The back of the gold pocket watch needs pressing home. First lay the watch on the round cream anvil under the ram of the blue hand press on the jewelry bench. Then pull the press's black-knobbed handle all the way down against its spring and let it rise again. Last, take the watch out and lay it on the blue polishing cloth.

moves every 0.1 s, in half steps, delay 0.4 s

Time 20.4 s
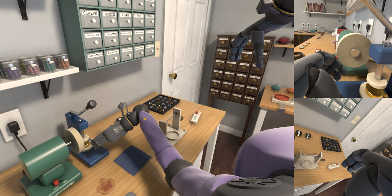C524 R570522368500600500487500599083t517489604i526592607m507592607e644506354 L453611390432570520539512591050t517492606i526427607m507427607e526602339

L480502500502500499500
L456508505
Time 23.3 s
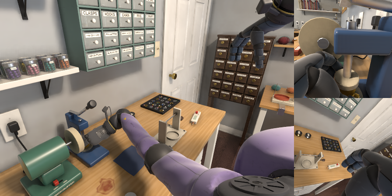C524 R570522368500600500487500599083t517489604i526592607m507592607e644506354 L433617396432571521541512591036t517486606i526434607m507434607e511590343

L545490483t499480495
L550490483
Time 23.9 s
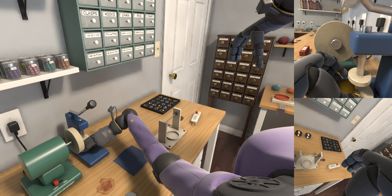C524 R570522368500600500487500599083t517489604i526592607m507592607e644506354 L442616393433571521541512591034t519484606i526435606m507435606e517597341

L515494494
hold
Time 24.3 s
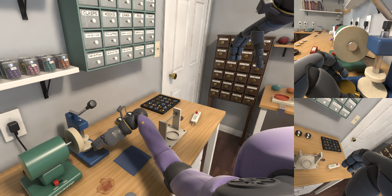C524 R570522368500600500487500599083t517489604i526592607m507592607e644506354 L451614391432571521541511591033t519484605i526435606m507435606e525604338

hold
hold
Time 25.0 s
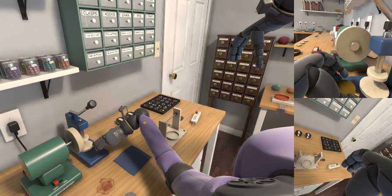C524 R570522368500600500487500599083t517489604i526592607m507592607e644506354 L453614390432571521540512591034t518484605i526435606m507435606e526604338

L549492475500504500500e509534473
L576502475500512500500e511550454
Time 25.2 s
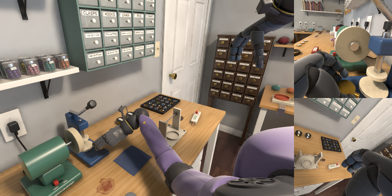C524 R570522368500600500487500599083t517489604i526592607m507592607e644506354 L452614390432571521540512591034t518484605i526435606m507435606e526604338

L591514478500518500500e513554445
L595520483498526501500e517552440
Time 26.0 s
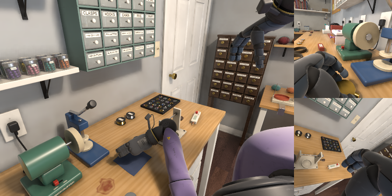C524 R570521368500600500487500599083t517489604i526592607m507592607e644506354 L479618384439571536560512579034t518484605i526435606m507435606e531620321

L502520499
L502512499
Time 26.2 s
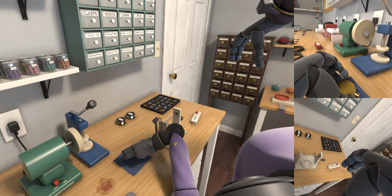C524 R570522368500600500487500599083t517489604i526592607m507592607e644506354 L485620383443571541568512572034t518484605i526435606m507435606e533623315

hold
L500500497
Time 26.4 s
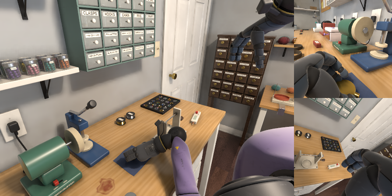C524 R570522368500600500487500599083t517489604i526592607m507592607e644506354 L486622383444571543569512571034t518484605i526435606m507435606e534625313

hold
hold
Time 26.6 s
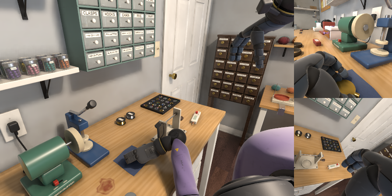C524 R570522368500600500487500599083t517489604i526592607m507592607e644506354 L486624383444571543569512571034t518484605i526435606m507435606e534625312

Lt497480495
hold
Lt497483497i500512497m501506499
Lt499493499i500505499m500503500
L500498497t500501500i500499500m500499500
Lt500502500i500497500m500497500
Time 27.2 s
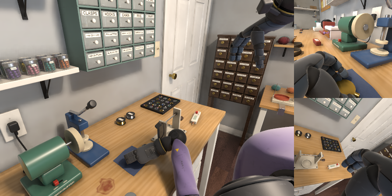C524 R571522368500600500487500599083t517489604i526592607m507592607e644506354 L486625383444571543569512571034t518485605i526435606m507435606e534625312

Lt500504500i500495500m500495500
Lt499514500i500487500m500486500
Lt499518499i500487500m500486500
Lt498517499m500490500
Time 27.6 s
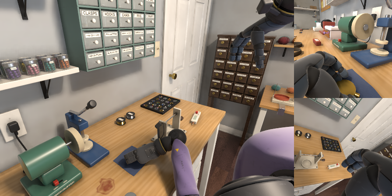C524 R570522368500600500487500599083t517489604i526592607m507592607e644506354 L486624383444571543569512571036t518486606i526434607m507434607e534625312

Lt497512498m500496500
Lt497508498m500499500
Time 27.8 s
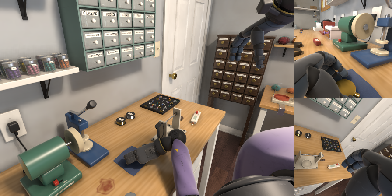C524 R570522368500600500487500599083t517489604i526592607m507592607e644506354 L486625383444571543569512571040t518487606i526432607m507432607e534625312

L502496499t496504499
L503478498t496502499
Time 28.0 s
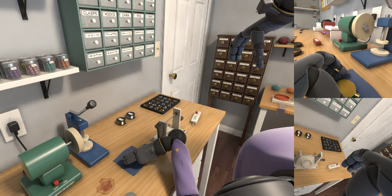C524 R570522368500600500487500599083t517489604i526592607m507592607e644506354 L486624383444571543569512571058t519496606i526423607m507423607e534625312

L505454496t496499500
L510430493t500495501
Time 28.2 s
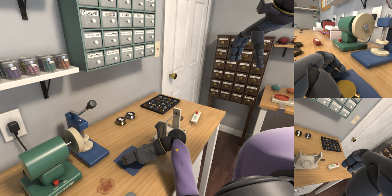C524 R570522368500600500487500599083t517489604i526592607m507592607e644506354 L486624383444571543569512571069t519504605i526419607m507419607e534625312

L515416486t502494501
L520406483t502495501e494482532
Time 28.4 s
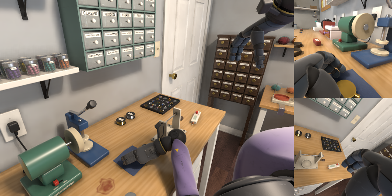C524 R570522368500600500487500599083t517489604i526592607m507592607e644506354 L486624383444571543569512571072t518507605i526419607m507419607e534625312

L521398481e492476539
L518412484e506476538
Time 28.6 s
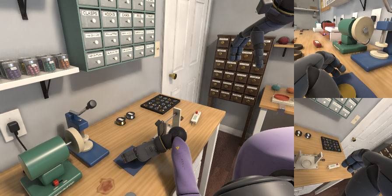C524 R570522368500600500487500599083t517489604i526592607m507592607e644506354 L486622383444571543569512571073t515508604i526419607m507419607e534624313

L514436489e519480528
L508464494e515488516
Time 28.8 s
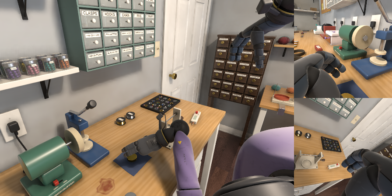C524 R570522368500600500487500599083t517489604i526592607m507592607e644506354 L488611382444571543569512571069t516504605i526419607m507419607e534623316

hold
L500496497
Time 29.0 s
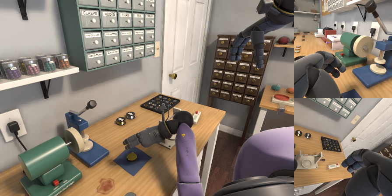C524 R570522368500600500487500599083t517489604i526592607m507592607e644506354 L490600380444571543569512571067t516502605i526419607m507419607e533620320

hold
hold
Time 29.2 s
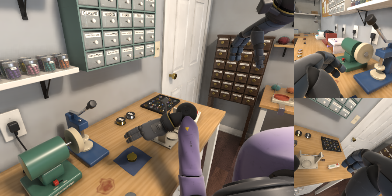C524 R570522368500600500487500599083t517489604i526592607m507592607e644506354 L491593379444571543569512571066t517501606i526419607m507419607e535618324

hold
hold
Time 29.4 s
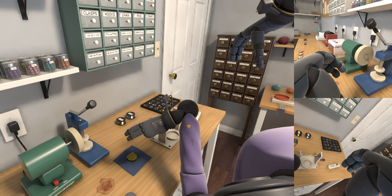C524 R570522368500600500487500599083t517489604i526592607m507592607e644506354 L492592379444571543569512571066t517501606i526419607m507419607e536618324

hold
hold
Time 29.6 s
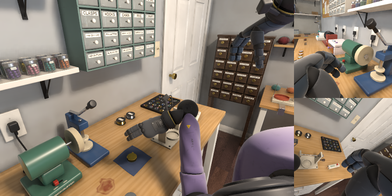C524 R570522368500600500487500599083t517489604i526592607m507592607e644506354 L492592379444571543569512571066t517501606i526419607m507419607e536618324

hold
hold
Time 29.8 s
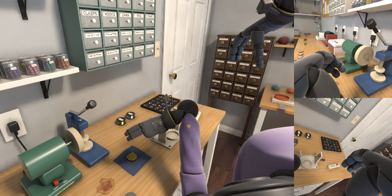C524 R570522368500600500487500599083t517489604i526592607m507592607e644506354 L492592379444571543569512571066t517501606i526419607m507419607e536618324

hold
hold
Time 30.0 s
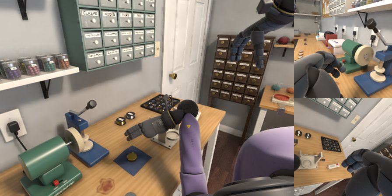C524 R570522368500600500487500599083t517489604i526592607m507592607e644506354 L492592379444571543569512571066t517501606i526419607m507419607e536618324

done
